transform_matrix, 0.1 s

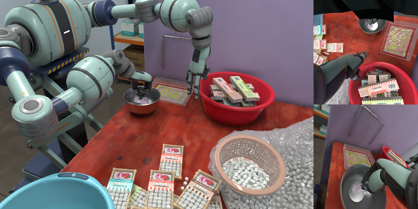R 442 6 69, 3 3 -100, 62 78 4, 0, tips 15 38 124, 21 50 123, 5 35 74, -10 32 70. L 691 62 185, 49 56 -67, 38 56 74, 0, tips 55 -103 75, 27 -144 97, 5 -41 64, -18 -145 97. Camera 816 -736 575, -32 77 -55, 92 39 0
right matrix: -0.785 0.620 0.025 0.442 0.620 0.784 0.031 0.006 0.000 0.040 -0.999 0.069; gripper: 0.000; thumb: 0.015 0.038 0.124; index: 0.021 0.050 0.123; middle: 0.005 0.035 0.074; ring: -0.010 0.032 0.070
left matrix: -0.786 0.375 0.492 0.691 0.615 0.558 0.557 0.062 -0.065 0.740 -0.669 0.185; gripper: 0.000; thumb: 0.055 -0.103 0.075; index: 0.027 -0.144 0.097; middle: 0.005 -0.041 0.064; ring: -0.018 -0.145 0.097

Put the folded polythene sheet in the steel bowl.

right matrix: -0.785 0.619 0.025 0.442 0.620 0.784 0.031 0.006 0.000 0.040 -0.999 0.064; thumb: 0.016 0.041 0.123; index: 0.021 0.047 0.121; ring: -0.010 0.032 0.069
left index: 0.027 -0.143 0.097; ring: -0.018 -0.144 0.097
